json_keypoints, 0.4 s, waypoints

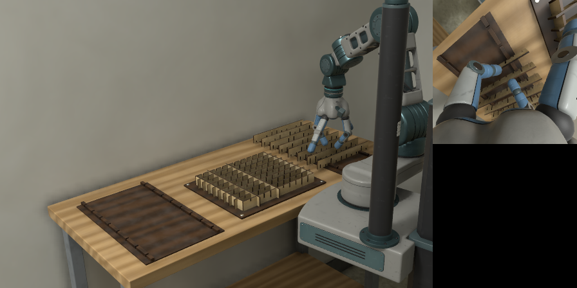R 344 -276 74, 1 1 -100, 100 4 1, 26, tips 0 -22 157, 124 0 138, 0 22 158, -124 0 138. Base. Camera -581 1227 776, 64 -67 -37, -73 -68 -4
{"arm": {"points": [343.4, -276.6, 194.0, 321.5, -276.5, 73.8, 367.0, -274.8, 74.2], "thumb": [0.0, -22.1, 157.3], "index": [124.2, 0.0, 137.8], "middle": [0.0, 22.4, 157.7], "ring": [-123.7, 0.0, 138.0]}, "base": [0.0, 0.0, 0.000]}

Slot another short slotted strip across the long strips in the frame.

{"arm": {"points": [329.8, -327.5, 185.6, 306.9, -323.8, 65.6, 352.5, -331.2, 65.6], "thumb": [0.0, -22.4, 157.4], "index": [123.6, 0.0, 138.1], "middle": [0.0, 22.5, 157.1], "ring": [-123.5, 0.0, 137.9]}, "base": [0.1, 0.0, 0.000]}
